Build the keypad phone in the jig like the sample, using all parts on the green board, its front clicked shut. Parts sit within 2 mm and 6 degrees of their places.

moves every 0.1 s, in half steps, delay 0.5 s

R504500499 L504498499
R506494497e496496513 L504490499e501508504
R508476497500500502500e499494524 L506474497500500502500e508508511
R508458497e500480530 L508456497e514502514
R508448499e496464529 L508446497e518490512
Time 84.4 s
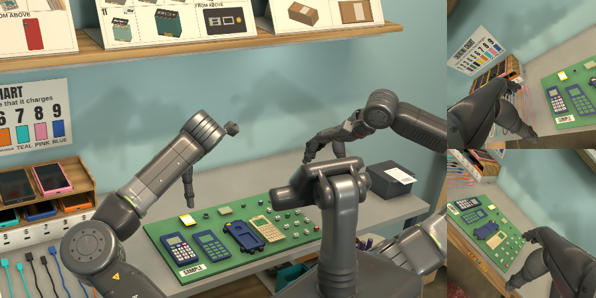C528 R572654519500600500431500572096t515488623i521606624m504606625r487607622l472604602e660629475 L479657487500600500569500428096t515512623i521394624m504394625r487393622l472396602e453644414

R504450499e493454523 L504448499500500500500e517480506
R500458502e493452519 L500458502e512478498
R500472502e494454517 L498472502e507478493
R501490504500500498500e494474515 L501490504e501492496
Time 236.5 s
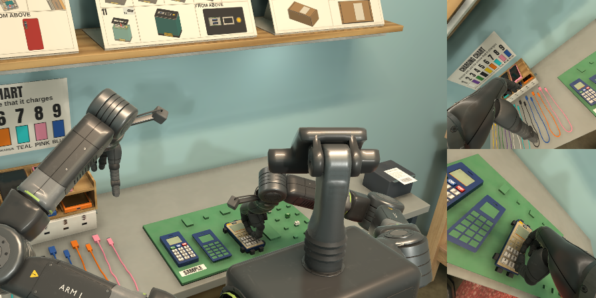C528 R531712521516598489459517589000t518538605i519555607m507544567r490541560l478540555e610681510 L444643475500600500549500413096t515512623i521394624m504394625r487393622l472396602e419635396

Rm500499501
hold
Rt500497500i499503500
hold
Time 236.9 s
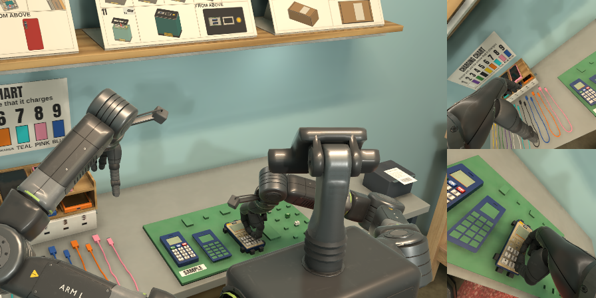C528 R531712521516598488459517589000t518538606i519556608m506545572r490540566l479539559e610681510 L444643476500600500549500413096t515512623i521394624m504394625r487393622l472396602e419635396

hold
Ri500501500
R500498500
R498498502
R499496504
R498496502
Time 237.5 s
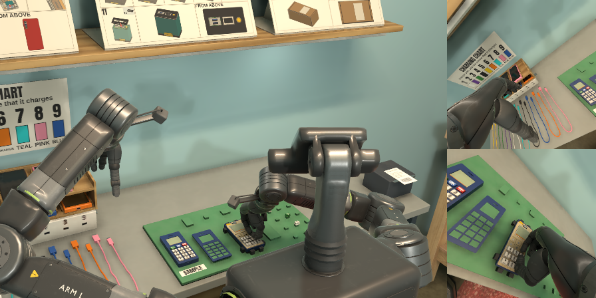C528 R531712521516598488459517589001t518535606i518559608m506543574r490540566l478539559e610681510 L444643476500600500549500413096t515512623i521394624m504394625r487393622l472396602e419635396

hold
hold
R502494500
R502484500
R503476504500494502500
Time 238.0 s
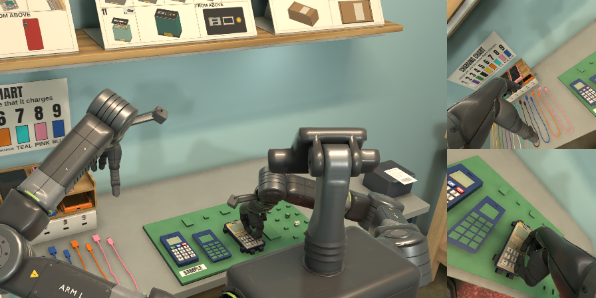C528 R531712522516598488459517589001t518535606i518559608m506543574r490540566l478539559e610681510 L444643476500600500549500413096t515512623i521394624m504394625r487393622l472396602e419635396

R508474517501478504500
R517478534499456506500
R526482553497432508500
R529488563497416510500
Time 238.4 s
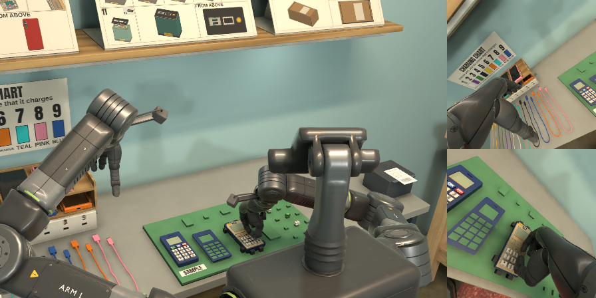C528 R531711522516598488458517589001t518535606i518559608m506543574r490540566l478539559e610680510 L444643476500600500549500413096t515512623i521394624m504394625r487393622l472396602e419635396

R532494570498410514500
R530496572498408514500
R530498570498412514500
R528500569498412514500
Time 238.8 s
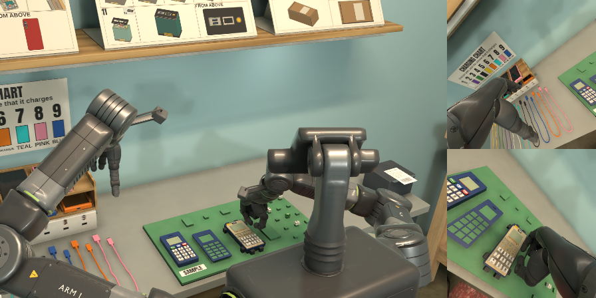C528 R533707527515598491440516578001t518535606i518559608m506543574r490540566l478539559e614678510 L444643475500600500549500413096t515512623i521394624m504394625r487393622l472396602e419635396

R530506570498410514500
R527512565500416512500
R521526550501434510500
R515534532501454506500
